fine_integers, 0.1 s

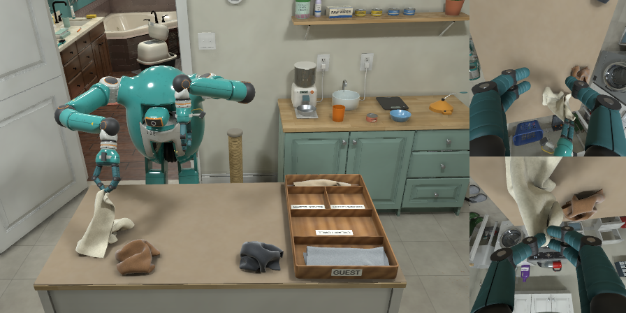R 670 -125 1013, 58 -6 -81, 10 99 0, 0, tips 0 -10 143, 12 7 144, -12 7 145. L 533 167 1116, 26 -1 -97, 97 0 26, 53, tips 0 35 146, 12 -34 146, -12 -34 146. Base. Camera 2011 377 1878, -87 -1 -48, 0 100 -3
67016,-12518,101294,1301,25124,-407,46,0,-1030,14258,1152,735,14420,-1152,718,14467,53315,16734,111616,20803,20732,2681,5254,0,3539,14565,1152,-3441,14622,-1152,-3410,14649,0,0,0

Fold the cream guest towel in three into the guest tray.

65771,-12263,104816,1269,24779,-469,0,0,613,13429,1151,-493,13795,-1152,-633,13828,53325,16741,111536,20809,20739,2675,5276,0,3569,14569,1152,-3403,14640,-1151,-3408,14657,2,6,0
